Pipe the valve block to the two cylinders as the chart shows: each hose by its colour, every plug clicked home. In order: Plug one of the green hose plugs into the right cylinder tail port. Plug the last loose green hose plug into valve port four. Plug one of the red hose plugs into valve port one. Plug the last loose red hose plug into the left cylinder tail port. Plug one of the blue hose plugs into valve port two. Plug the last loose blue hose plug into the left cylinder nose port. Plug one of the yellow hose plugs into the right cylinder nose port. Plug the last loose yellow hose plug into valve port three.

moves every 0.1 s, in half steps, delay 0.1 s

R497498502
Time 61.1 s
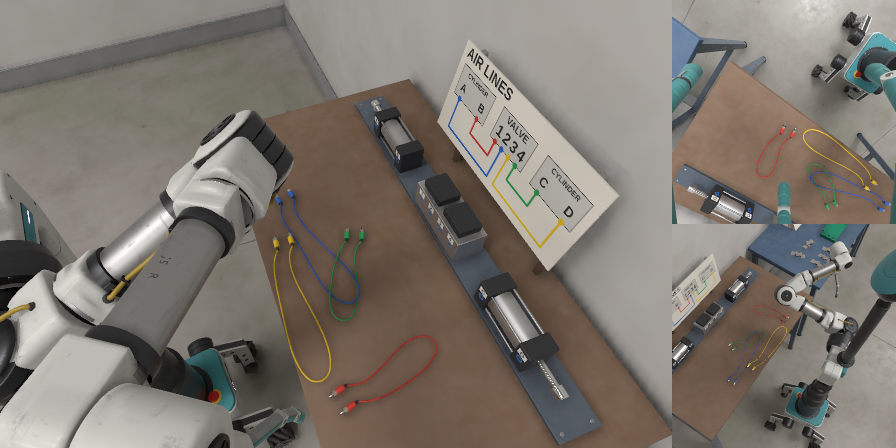C555 R459649259500600501454499589175t500404700i583548700m417548700e456601348

B502503505
B506512517
B511524533
B515536548
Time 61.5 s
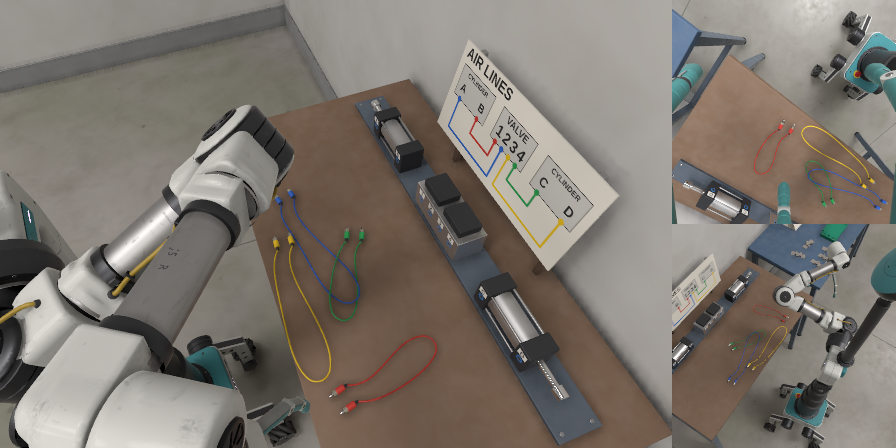C555 R462650264500600502451498587175t500404700i583548700m417548700e456601353

B519545559
B521550566
B521550569
B520547567
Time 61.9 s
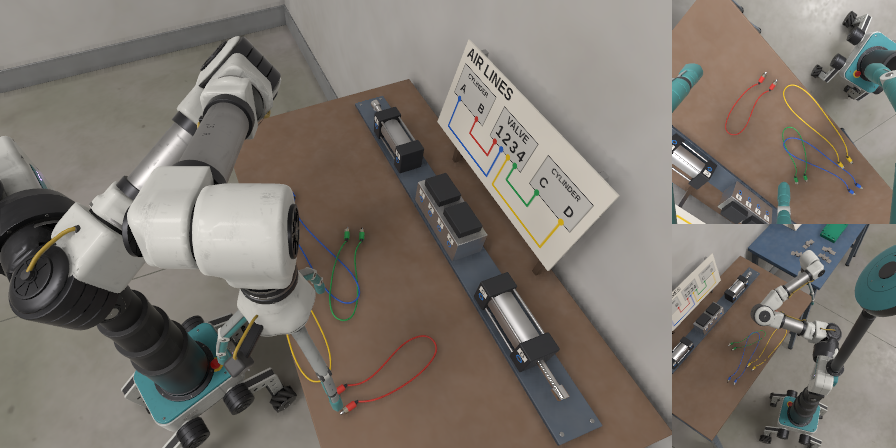C555 R470649308500600501436499577175t500404700i583548700m417548700e447601391

B518541560
R504502486 B515533548
B511523534
B506512517
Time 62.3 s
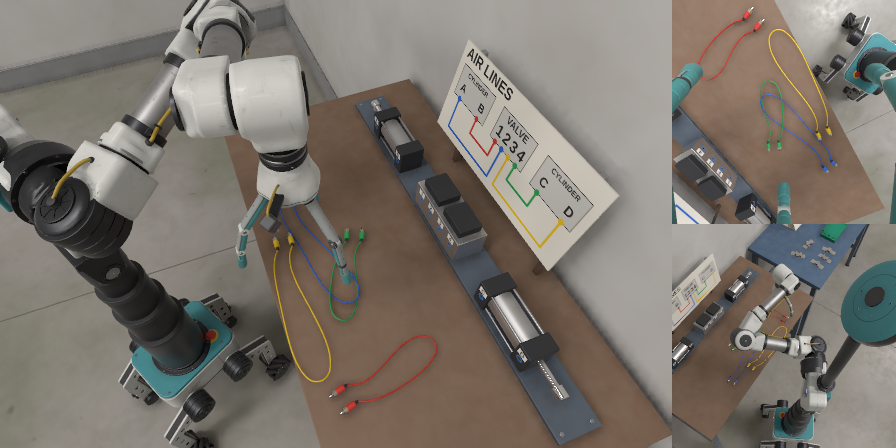C555 R470648346500600500424500565175t500404700i583548700m417548700e437601425

hold
hold
hold
hold
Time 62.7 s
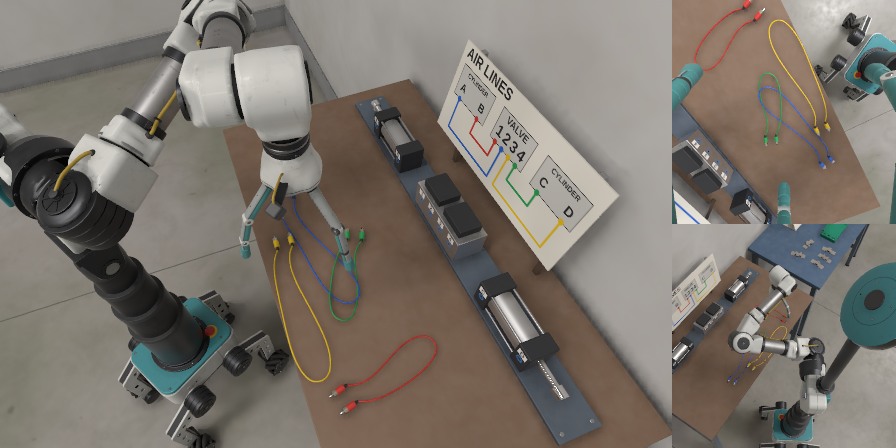C555 R472649348500600501423499564175t500404700i583548700m417548700e436601429

hold
hold
hold
hold
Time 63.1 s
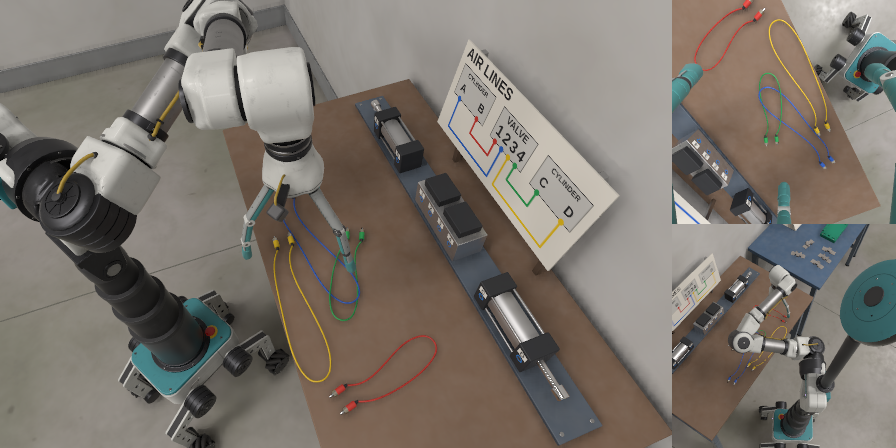C555 R471649349500600501423499564175t500404700i583548700m417548700e434601430

hold
hold
B499500502
B496500509
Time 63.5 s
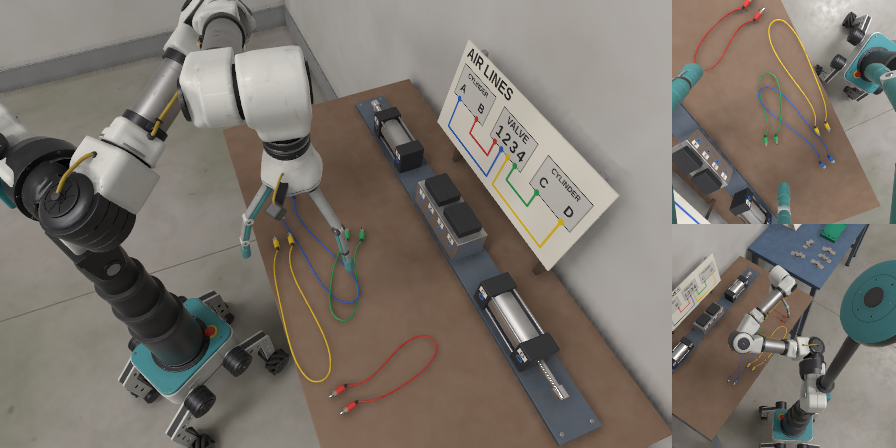C555 R471649349500600501423499564175t500404700i583548700m417548700e434601430

B490500522
B484500536
R493496500 B478500549
B474500559
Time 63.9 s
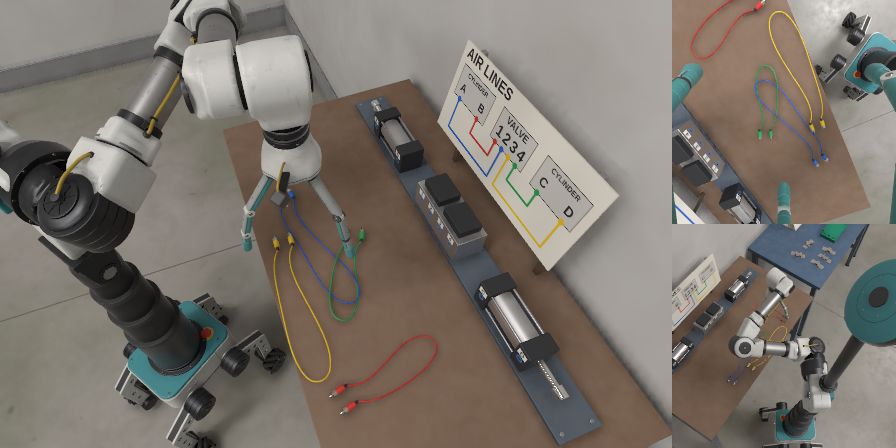C555 R470649355499600501418499558175t500404700i583548700m417548700e428601433

B470499567
B467499572
B466499575
B467499575
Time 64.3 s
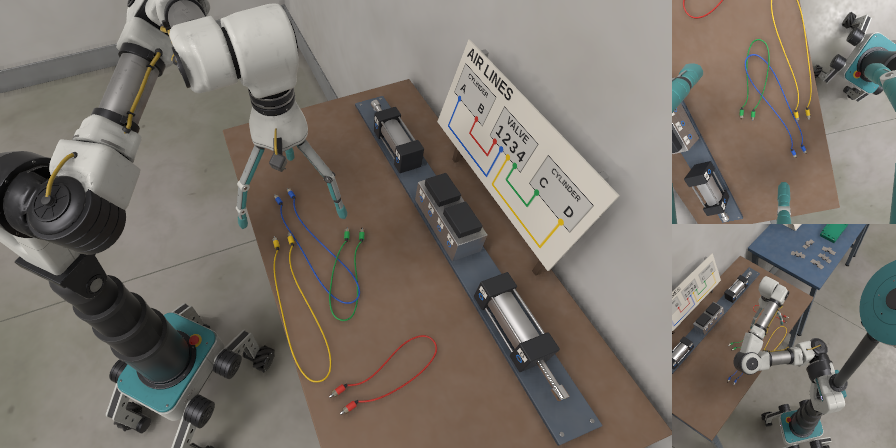C555 R465649371499600501408499540175t500404700i583548700m417548700e409601438

B468499572
B471499566
B475499557
B480500546
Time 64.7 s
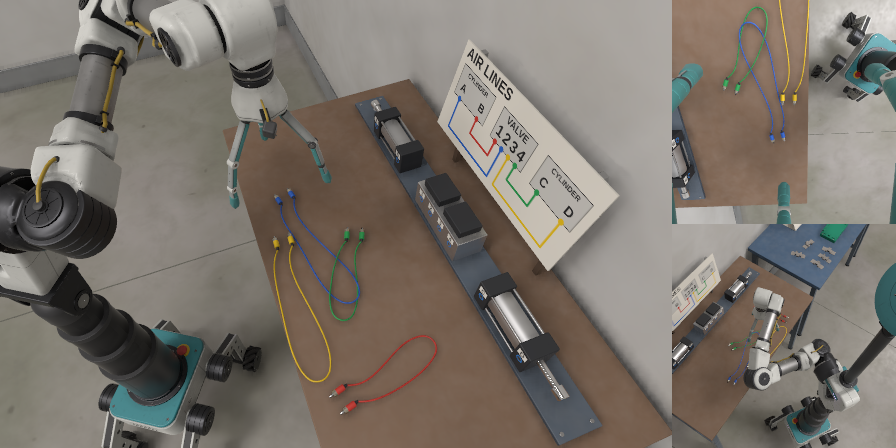C555 R456649385499600501402499520175t500404700i583548700m417548700e388601440

B485500533
B491500519
hold
hold
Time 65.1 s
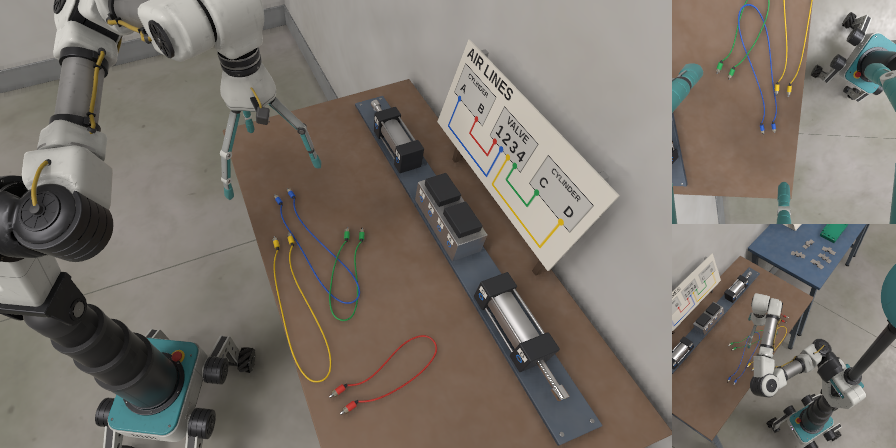C555 R452649390499600501401499512175t500404700i583548700m417548700e377601439

hold
hold
hold
R507514500t500504500i497498500m503498500
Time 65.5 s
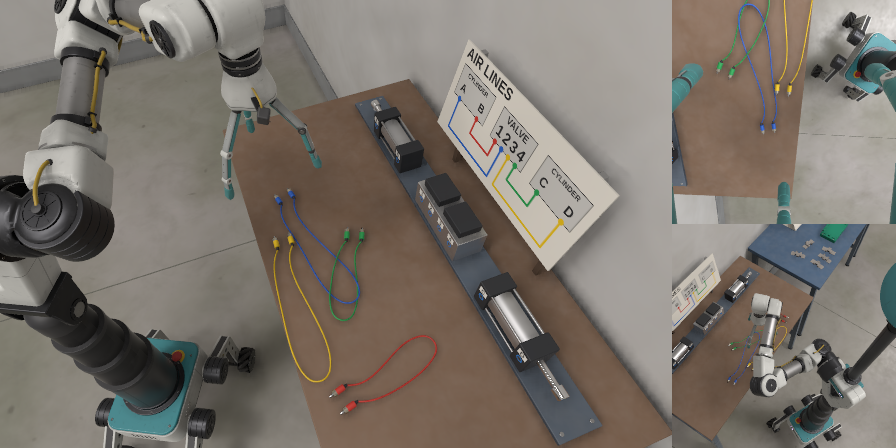C555 R452649390499600501401499512175t500404700i583548700m417548700e377601439

R521538504t500507502i491495503m509495503
R542576506500498500500t500501500i499499500m501499500
R562606508t500504499i497498499m503498499
R572628509t500508499i494497498m506497498
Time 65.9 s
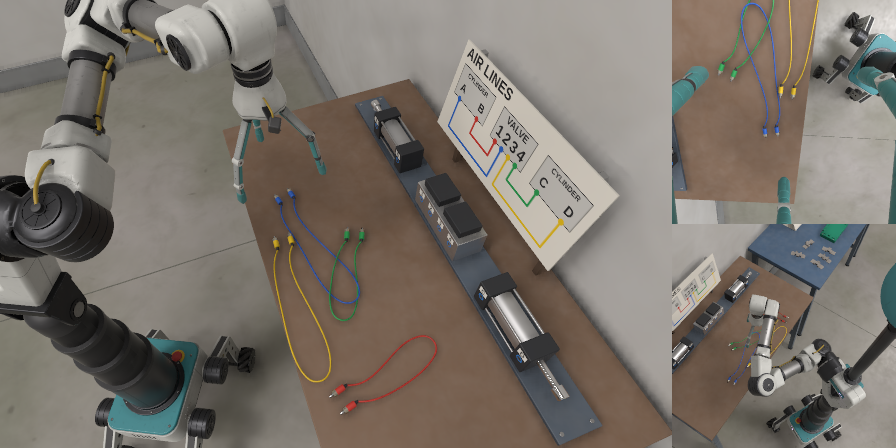C555 R457656392499600500401499511169t500408700i578545701m422545701e380604440

R579636510502498499500t500511499i491495499m509495499
R579638510t500512500i490495500m510495500
R579638510501496497500t500512500i490494500m510494500
R578640511t500513500i490494500m510494500
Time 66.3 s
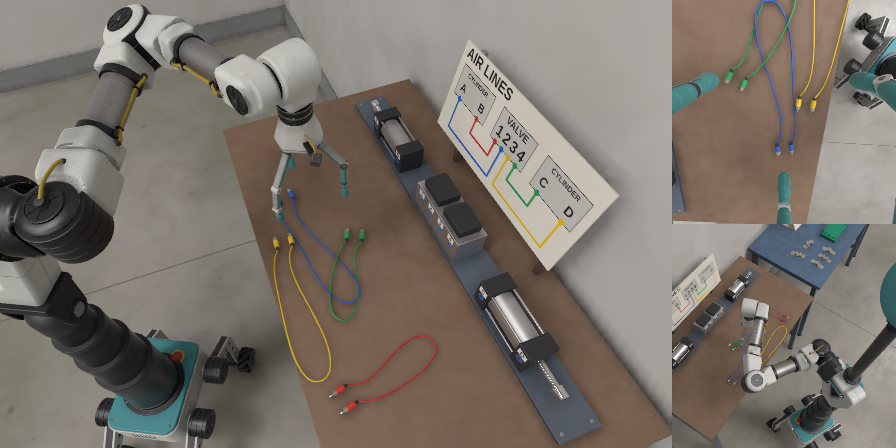C555 R470679394498600500401498510143t500422699i568539700m432539700e391617442

R576642512t500512500i490494500m510494500
R577644514502498496500t500512500i490494500m510494500
R577644514502496496500t500512500i490494500m511494500
R576644512t500512500i490494500m510494500
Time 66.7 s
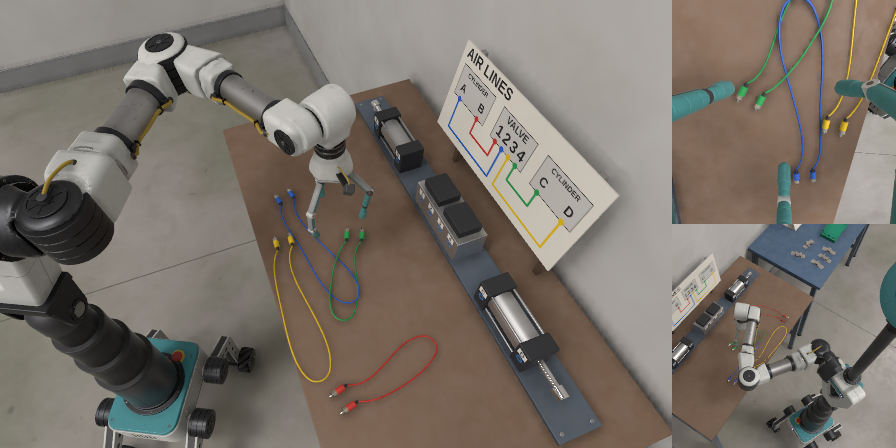C555 R482699396498600500400498509116t500437699i556532700m444532699e401630442

R574636508t500512500i489494500m511494500
R563614505t500512500i489494500m510494500
R548584503t500512500i490494500m510494500
R527548503502498499500t500512500i490494500m510494500
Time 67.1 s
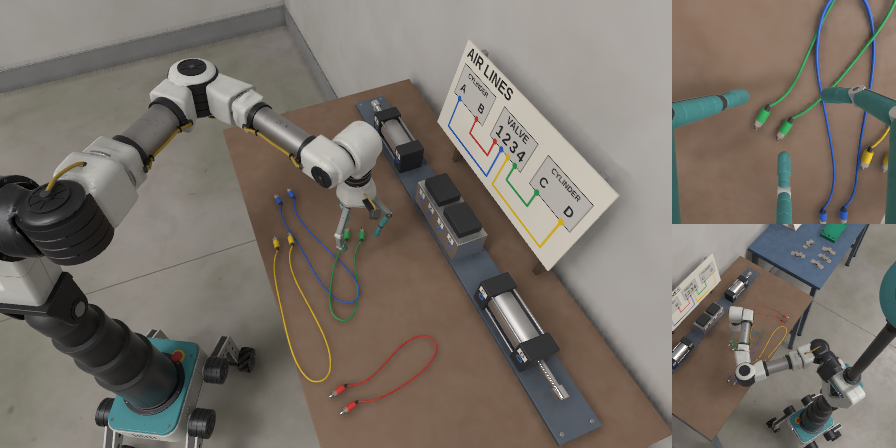C555 R495724398498600500400498507081t500455699i541524699m459524699e410643439

R512522500t500512500i490494500m510494500
Rt500505500i490495500m510495500
R499498498501500497500t500504500i496498500m504498500
Rt500504499i496498499m504498499
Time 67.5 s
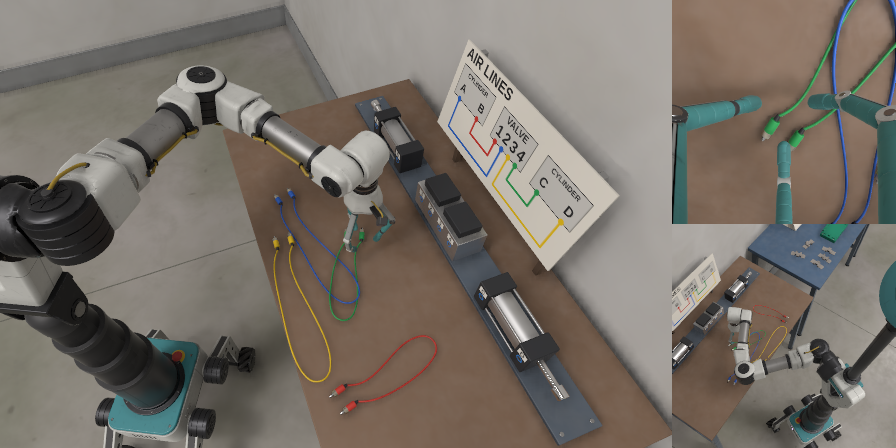C555 R498729398499600501400498506054t500467700i529517700m471517700e414646437

Rt500510498i490494498m510494498
R496498498500506500500t500502500i496498500m504498500
R496498500500516500500t500497501i502501501m499501501
R496498500500534500500i505503501m495503501
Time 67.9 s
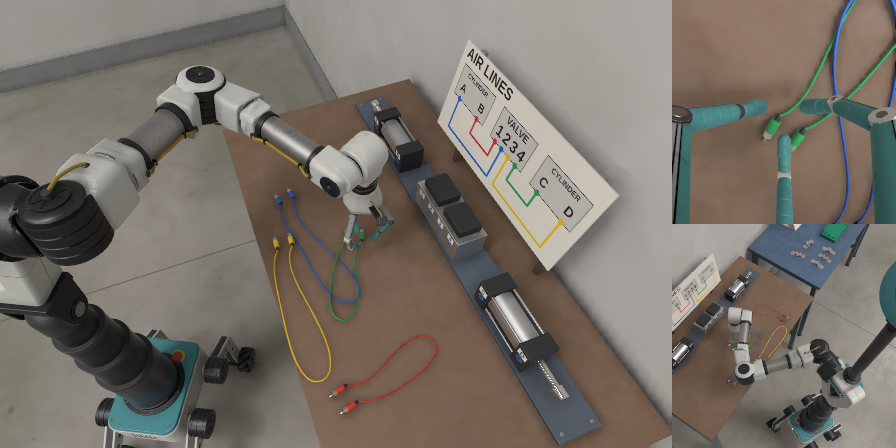C555 R498729398499600501400499508040t500473699i523513699m477513699e413646437

R495500503500556500500
R495500503500574500500
R495500503500586500500
R495500503500592500500
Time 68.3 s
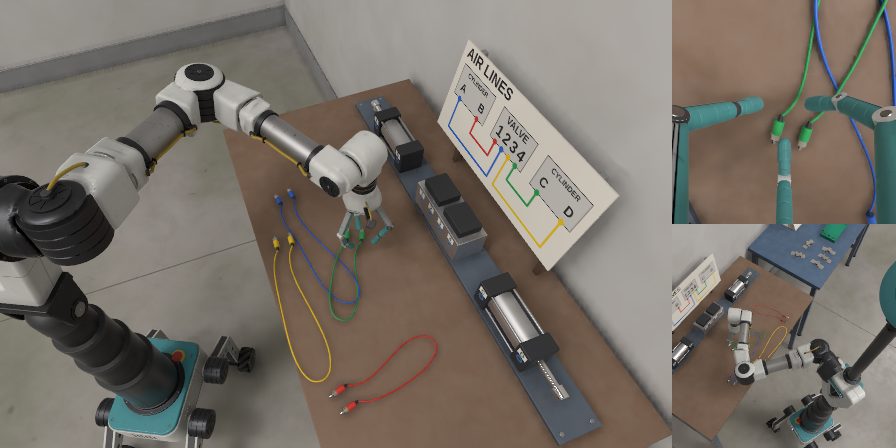C555 R497729399500600501408499539049t500469699i527516699m473516699e413645438

R492498502500596500500
R492498502500596500500
R493498504500592500500
R495498503500580500500
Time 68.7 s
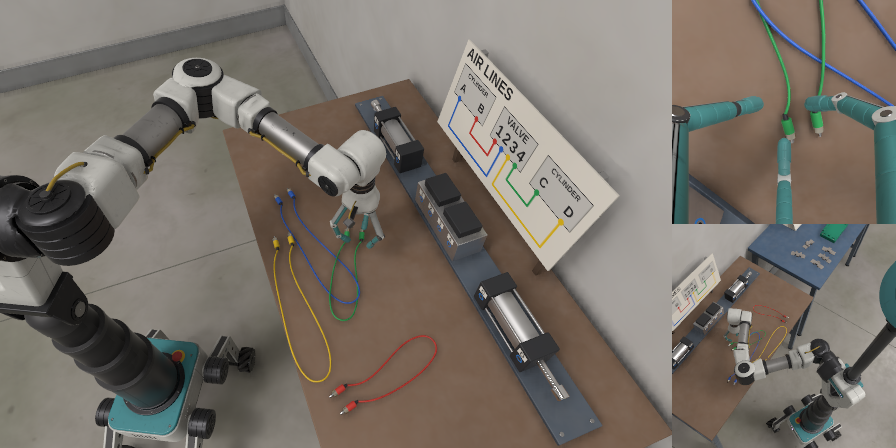C555 R496729399500600501441499581049t500469699i527516699m473516699e412642438

R497498502500562500500
R496498500500542500500
hold
hold
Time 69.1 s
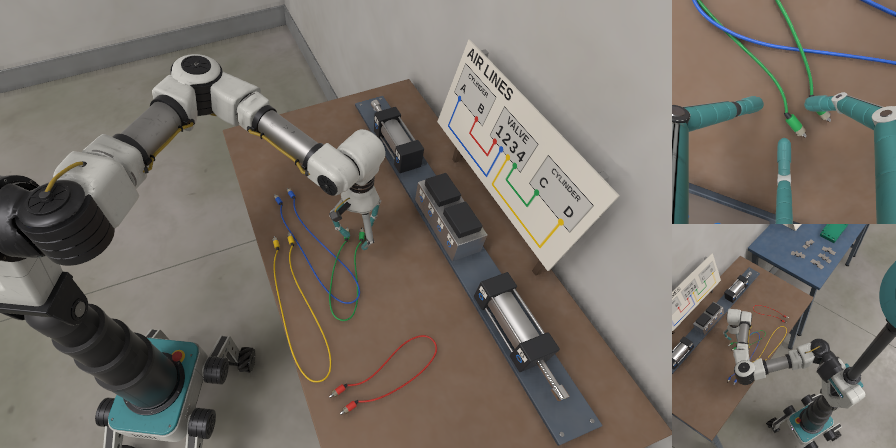C555 R496730400500600501471499596049t500469699i527516699m473516699e412641438

hold
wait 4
R496494498
hold
hold
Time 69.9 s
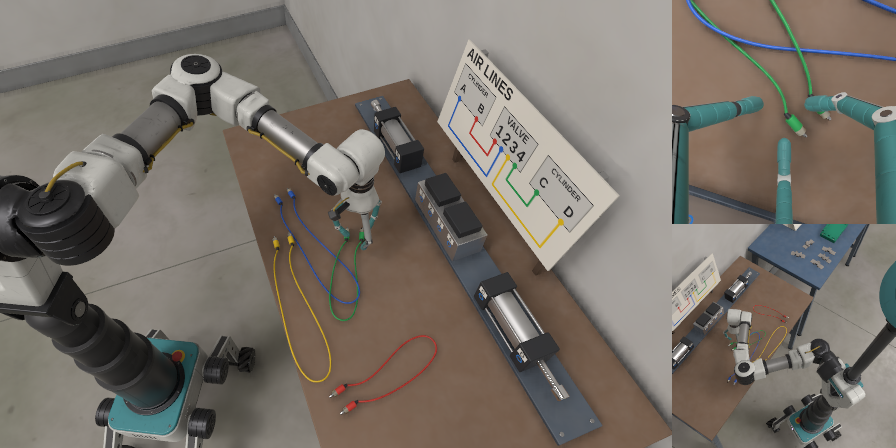C555 R496729400500600501473499596049t500469699i527516699m473516699e412640438

hold
hold
R503514505t500505500i496497500m504497500
R508532509500502500500
R509548511t500505500
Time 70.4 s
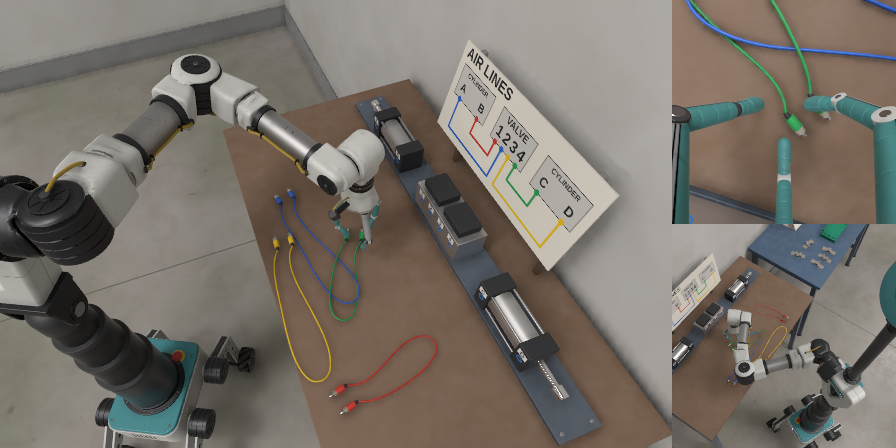C555 R496730400500600501473499596045t500472699i525514699m475514699e412640438

R508550509t500505500i496498500m504498500
R503536505i496498500m504498500
Rt500501500i499499500m501499500
R497504499t500507498i491495497m509495497
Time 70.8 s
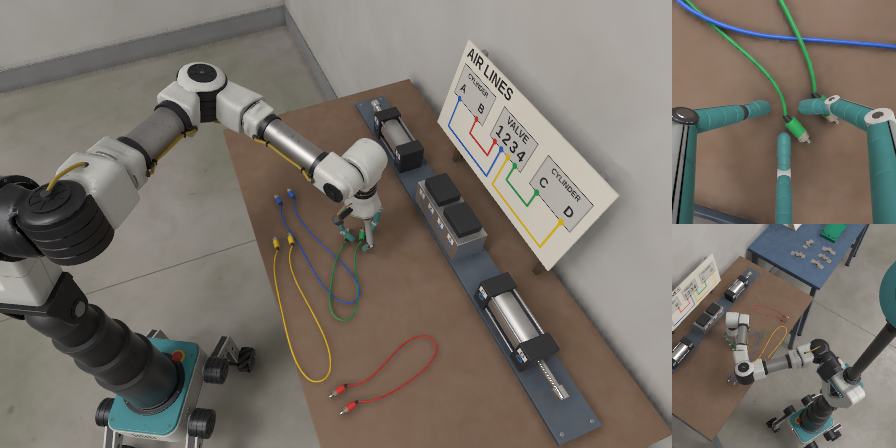C555 R497738402500600501474499597033t500478699i520511699m480512699e413645438

Rt500501500i499499500m501499500
Rt500504499i495497499m505497499
Rt500497501i503502502m497502502
hold
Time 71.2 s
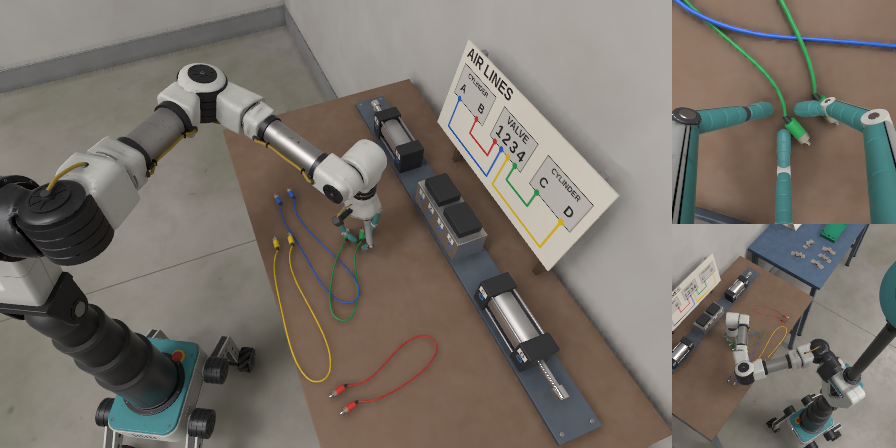C555 R497738402500600501474499597024t500481699i516509698m484509698e413645438

hold
hold
hold
R499500498t500502500i498499500m502499500
Rt500503500i495497499m505497499
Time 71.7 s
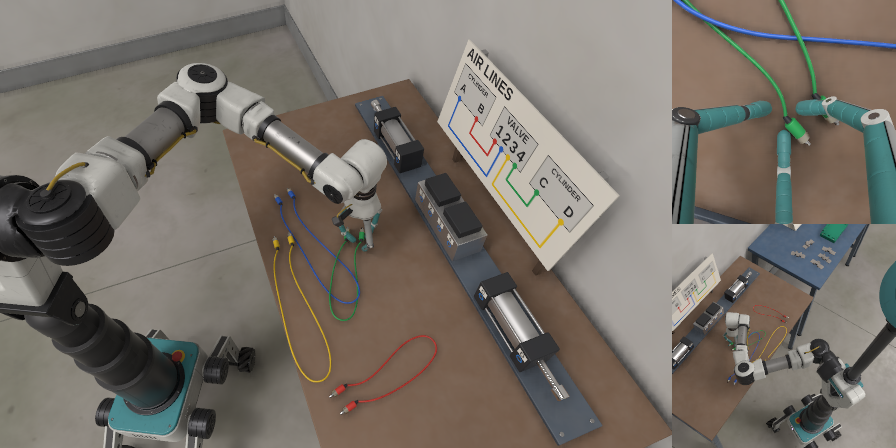C555 R497738402500600501474499597030t500479699i518510700m482511700e413645438

R501502497t500507498i490494497m510494497
Rt500503500i497498500m503498500
R499498498t500503501i498499501m502499501
Rt500502501i498500501m497502501
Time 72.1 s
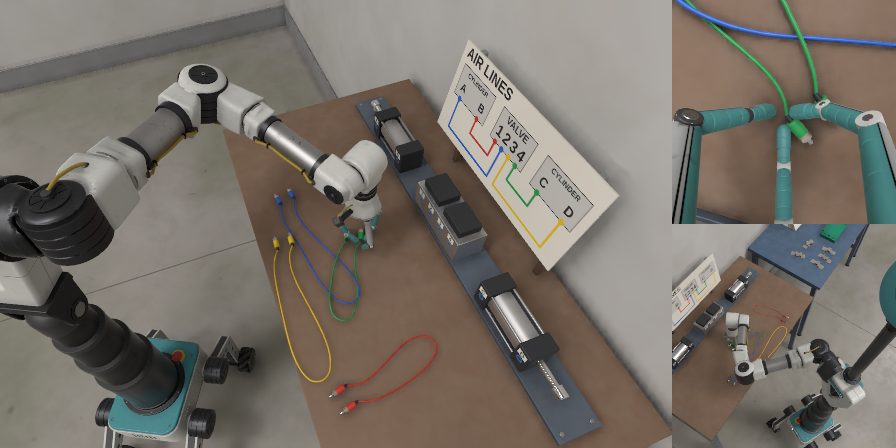C555 R498739402500600501474499597015t500484698i511506698m488506698e414646437

Rt500504501i497499501
Rt500505500i496498500
Rt500505500i496498500
Rt500506500i495497500
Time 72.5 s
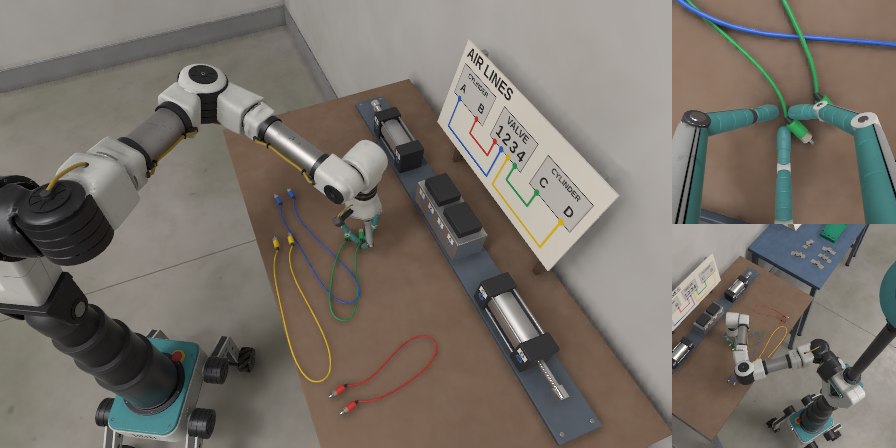C555 R498739402500600501474499597014t500488700i510506700m486508699e414645437

Rt500505500
Rt500505500i495497500m500501500
Rt500507499i500499499
Rt500507499m500501500
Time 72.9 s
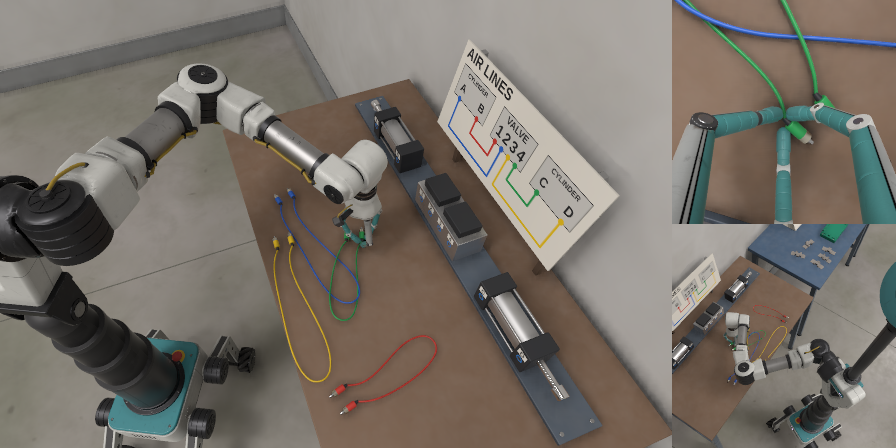C555 R498739402500600501474499597010t500492700i507505700m485508699e414645437

Rt500507499
Rt500504499
Rt500506497i494493497m506497498
Rt500510496i488490495m511494496
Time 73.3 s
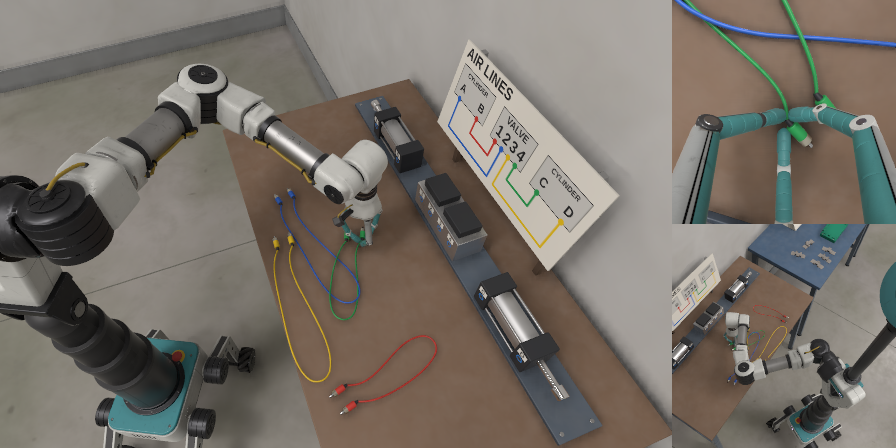C555 R498739402500600501474499597009t500496700i508508700m484509699e414645437

Rt500510496i488490495m512493496
Rt500509497i489491496m508496498
Rt500507497i491492497m502500500
Rt500508497i490491496m503500500
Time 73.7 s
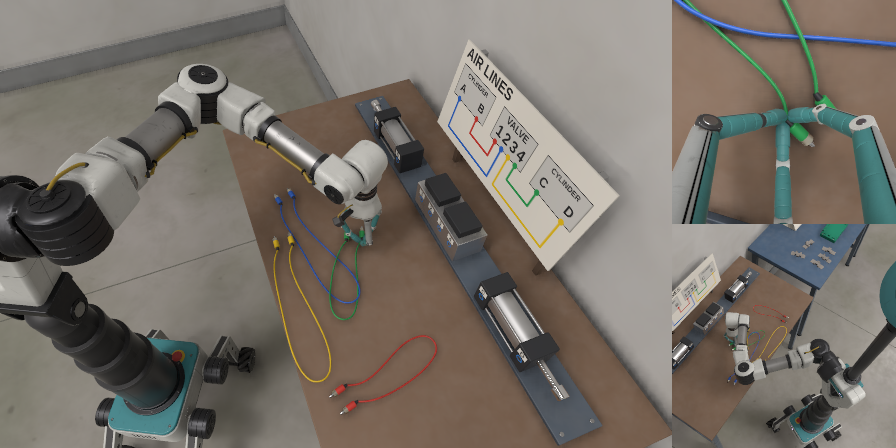C555 R498739402500600501474499597002t500497700i507507699m491503697e414646437

Rt500509497m504500499
Ri489490495
Rt500510496i488490495m505499498
R497492499
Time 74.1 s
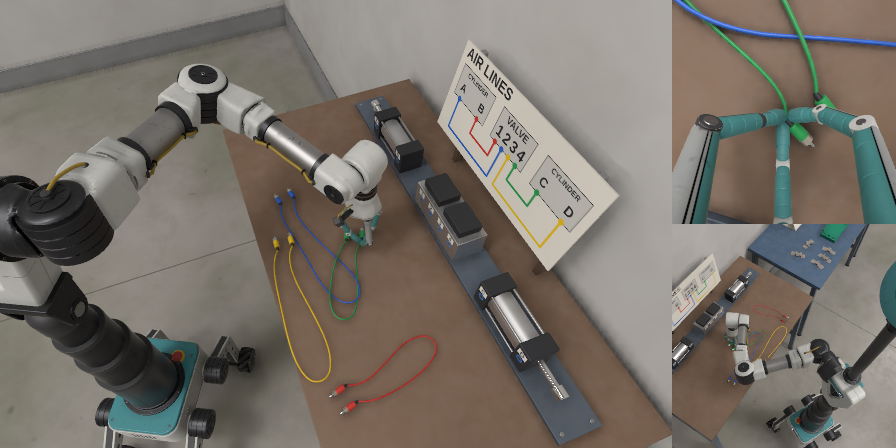C555 R498739402500600501474499597002t500497700i507507699m491504697e414645437

R500476500
R502452496502504499500
R508428486502508499500m505499499
R518422467502520499500
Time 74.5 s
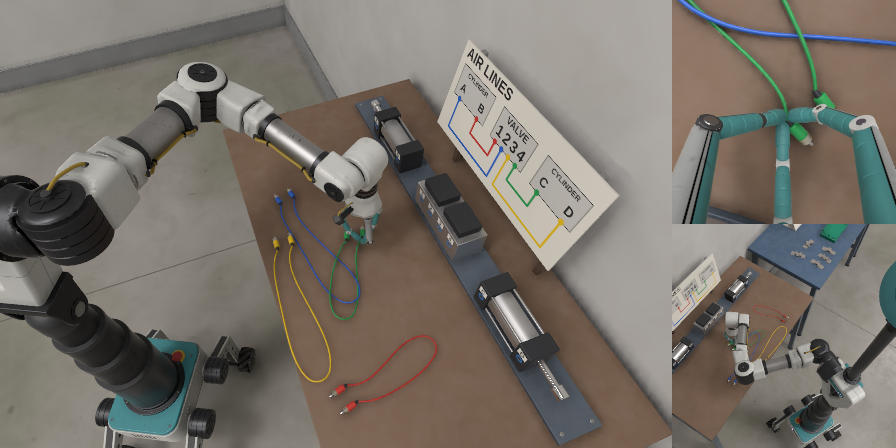C555 R498736402500600501474499597002t500497700i507507699m492503697e414644438

R538438437504538500500
R558462412507558500500t500507497i491491497m501501500
R575480393509572499500t500505498i494493498m499502501
R584488385508580498500
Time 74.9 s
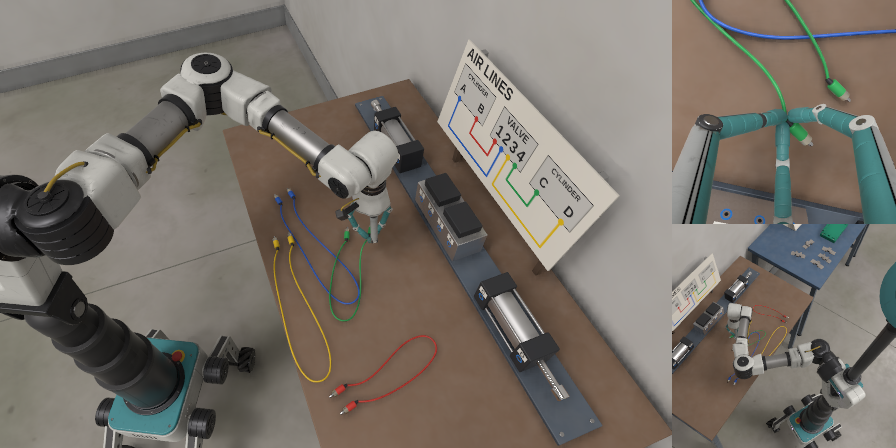C555 R503726395501600503492497600002t500497700i507507699m491503697e421638435

R585488380509582495500
R586488377509582495500
R585488375508582493500
R585490375507582492500
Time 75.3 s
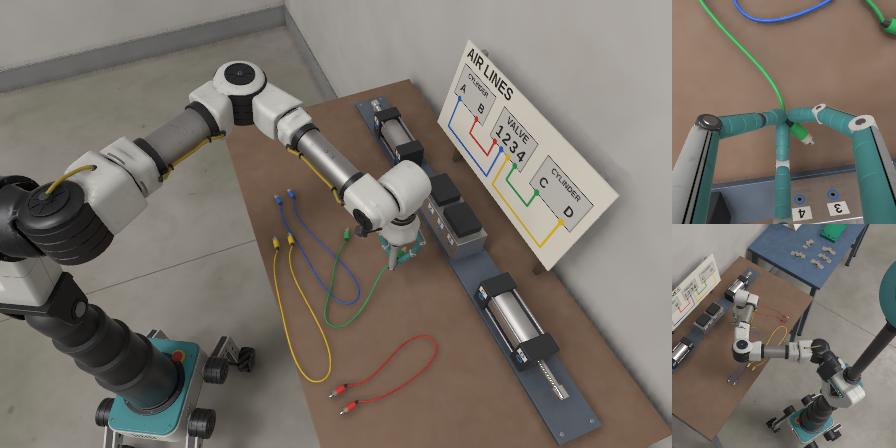C555 R518725377504600507537492593003t500496700i507507700m490504698e439636423

R583492379507582492500
R581498392504578491500
R583506411504566491500
R582516437503550494500
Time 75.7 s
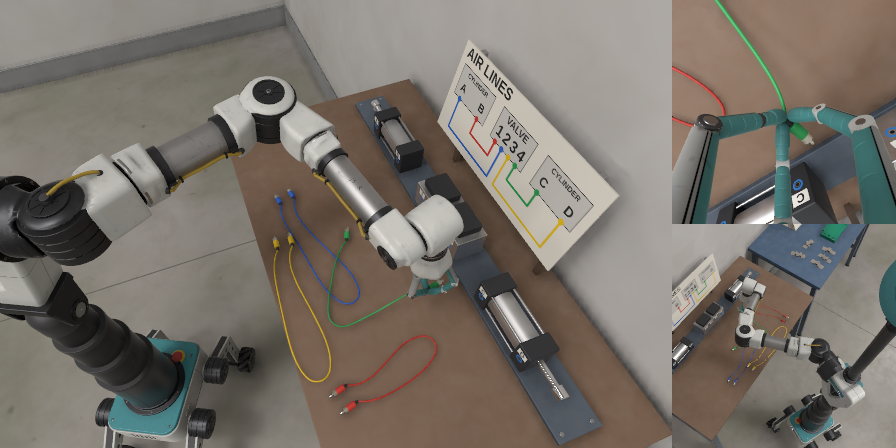C555 R533724357511599507574487566003t500496700i507507700m490504698e453635409

R571522466501530495500
R553520488
R529512497
R510504501
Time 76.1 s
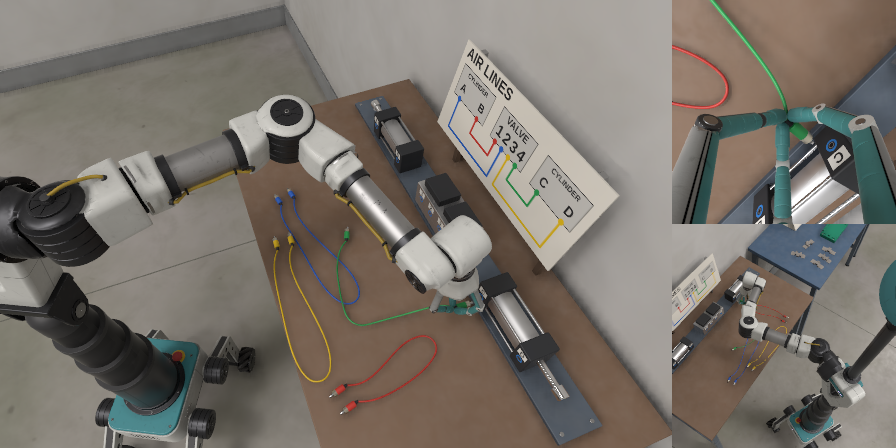C555 R546727350515599505586485548003t500496700i507507700m490504698e461637399

hold
hold
hold
R499496503499496503500
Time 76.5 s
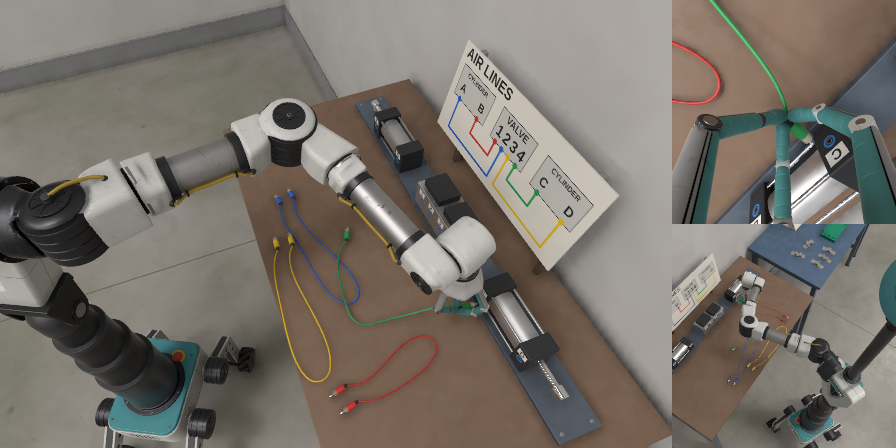C555 R548728350515599505587484548003t500496700i507507700m490504698e461637398

R501494506499490505500
R503494510499486505500
R501494511499486505500
R501496509499490505500
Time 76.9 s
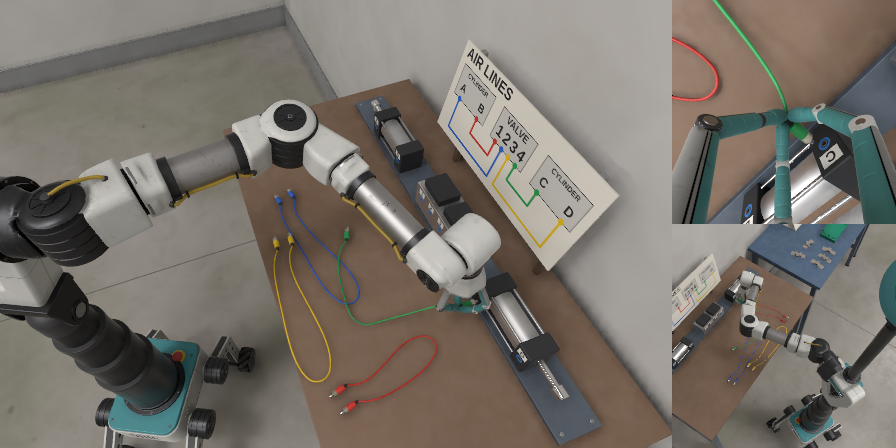C555 R548728351513599505584487552003t500496700i507507700m490504698e462638397

hold
hold
hold
hold
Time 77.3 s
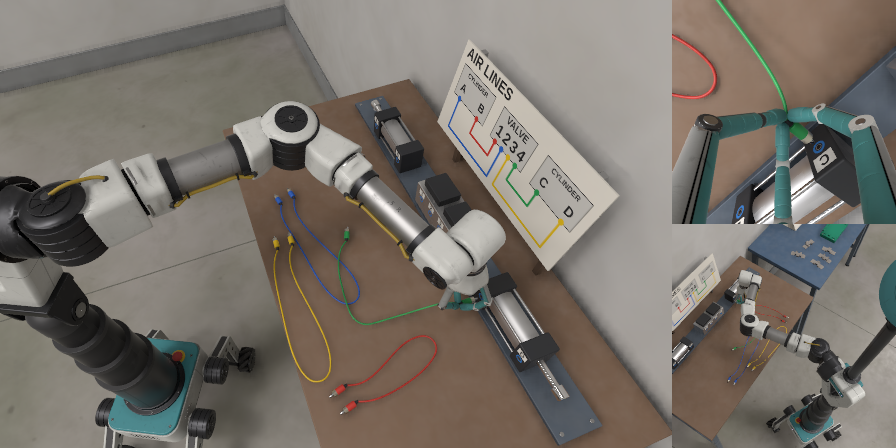C555 R548728353511599504583489555003t500496700i507507700m490504698e462638396

R504496502502498499500t500506498i493493498m501501500e507512484
R512496505501498497500i492493497
R520498507501498497500t500507498
R522498506
R522496506m502501500
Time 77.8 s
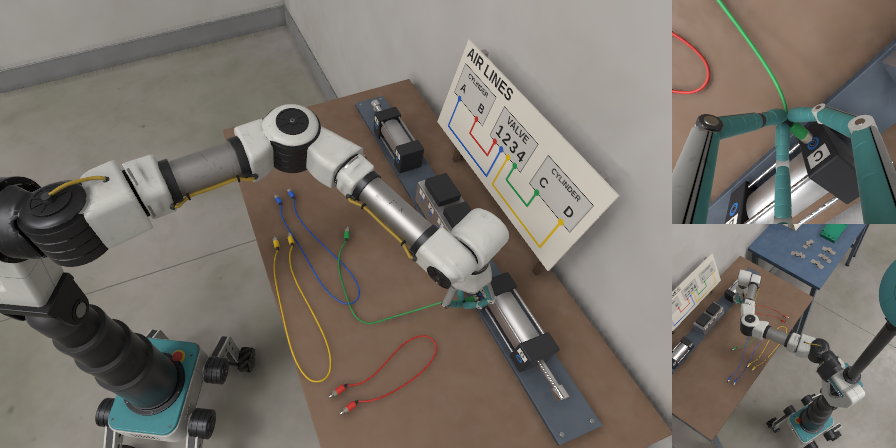C555 R551728354511599505582488556003t500496700i507507700m490504698e463639396

R525494507t500508497i491492497
R527494510t500510496i489492496m504501499
R526496513t500512496i488492495m505501499
R520498511t500515495i486492494m506501498
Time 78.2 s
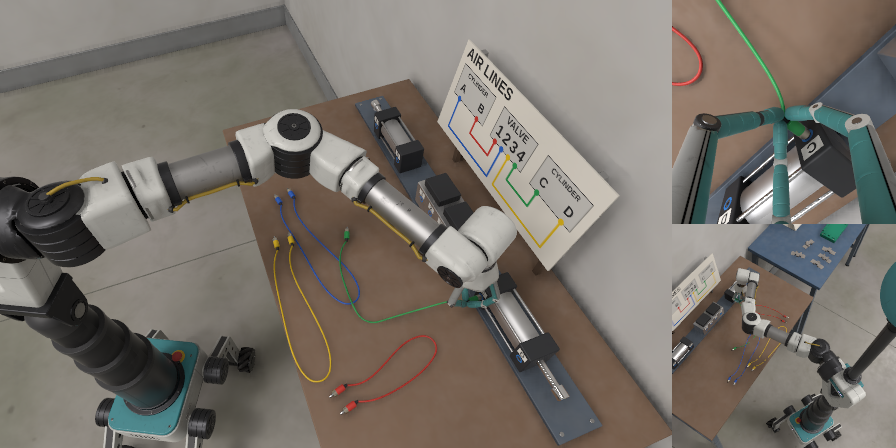C555 R553727354511599504582488556003t500494701i507504700m492500697e464639392

Rt500516494i485492493m507501498
R501500502t500519493i483492493m507501498
R491500496t500519493
R483502494
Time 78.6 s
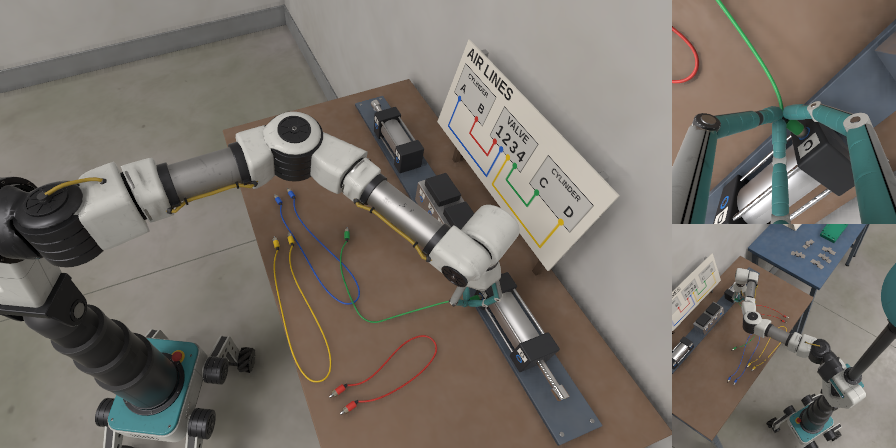C555 R554727354511599504582489556002t500493701i507502700m493499696e465639391

R481502490m507501498
R482500492
hold
Rm507498498
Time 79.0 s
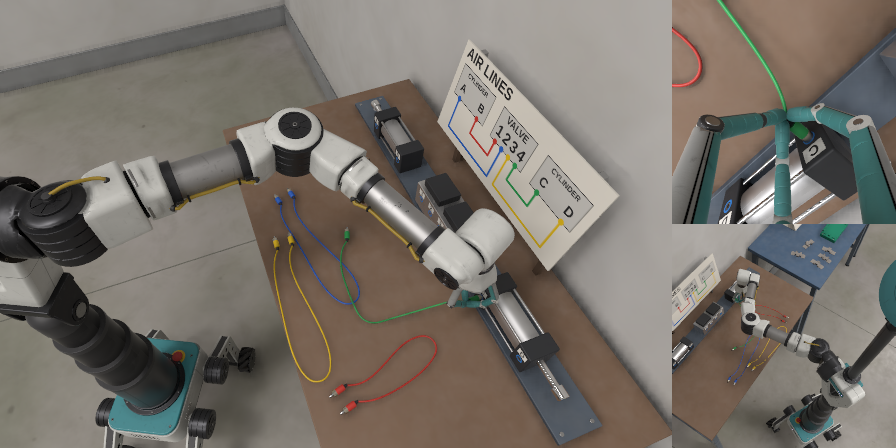C555 R553728354512599505582487556000t500497701i507506700m494501696e464639393

Rt500514494i483488493
hold
hold
hold
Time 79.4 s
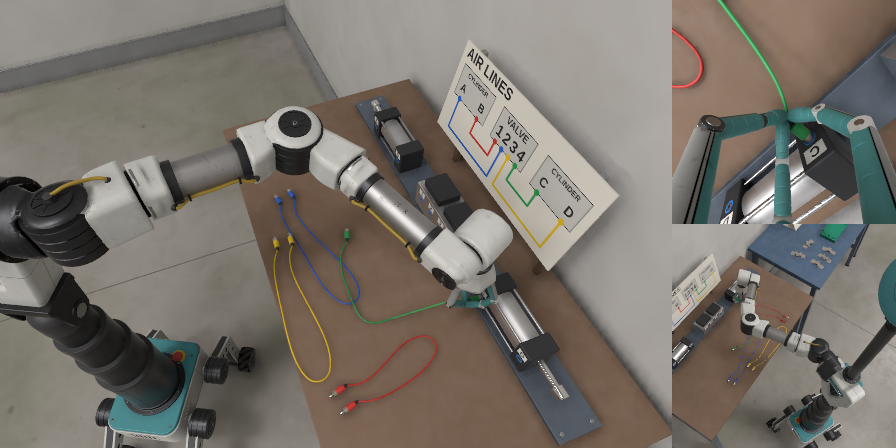C555 R553728354512599505582487556000t500498700i507507700m494502696e464639394

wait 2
Rt500510495i487489494m505499499
R494494497t500504497i491492497m503500501
R494490497t500492499i502498499m496504503
R493484495t500495499i500497500m499502503
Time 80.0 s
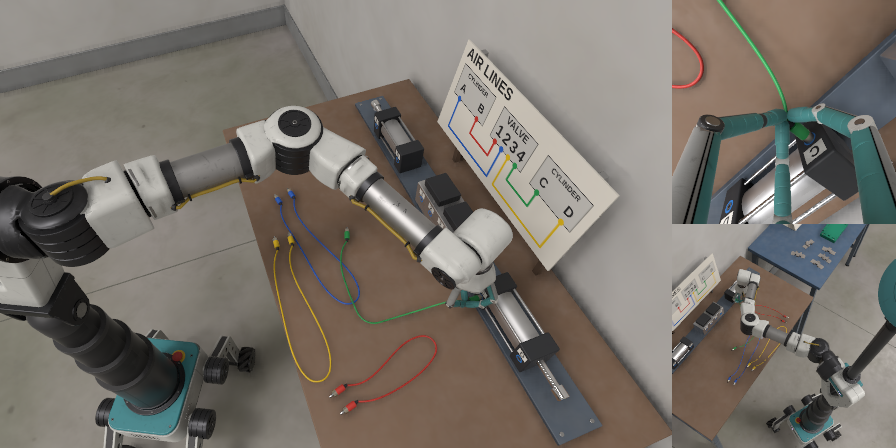C555 R553728354512599505582487556001t500496700i507507700m493501697e463639394

R487464494500498500500t500489499i505499499m495506502
R476444495500496500500t500496500i503498499m498503501
R449436515499482503500t500492500i507503499m494504500
R420444541499464503500t500498501i503502500m497501500
